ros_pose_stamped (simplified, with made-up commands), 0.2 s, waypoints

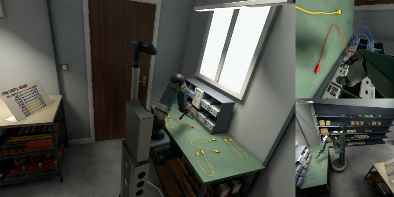R 584 185 120, 71 -31 -63, 34 94 -8, 22, tips 15 21 124, 15 72 126, 7 43 74. Base. Camera -506 -832 918, 44 79 -41, 89 -45 10
pose: {position: {x: 0.5843, y: 0.1847, z: 0.1196}, orientation: {x: 0.141, y: 0.891, z: -0.109, w: 0.419}}
gripper: {position: 0.0215}
thumb: {thumb_x: 0.0149, thumb_y: 0.0214, thumb_z: 0.1243}
index: {index_x: 0.0149, index_y: 0.0724, index_z: 0.1258}
middle: {middle_x: 0.0066, middle_y: 0.0434, middle_z: 0.0737}
base: {forward: 0.0000, left: 0.0000, turn_left: 0.000}

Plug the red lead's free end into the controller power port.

pose: {position: {x: 0.5891, y: 0.1817, z: 0.1218}, orientation: {x: 0.250, y: 0.914, z: -0.085, w: 0.309}}
gripper: {position: 0.0214}
thumb: {thumb_x: 0.0148, thumb_y: 0.0206, thumb_z: 0.1242}
index: {index_x: 0.0149, index_y: 0.0720, index_z: 0.1257}
middle: {middle_x: 0.0066, middle_y: 0.0432, middle_z: 0.0736}
